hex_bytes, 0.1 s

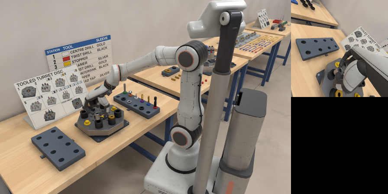R -262 712 1038, 1 100 0, -98 1 21, 14, tips 26 42 155, 27 91 156, 9 64 89, -14 60 79, -31 59 72. Base. Camera 855, 0 50 87, 100 -1 0

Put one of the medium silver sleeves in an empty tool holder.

8047F884D800800800FFF800800800800800800800800800800800800800800800800800800
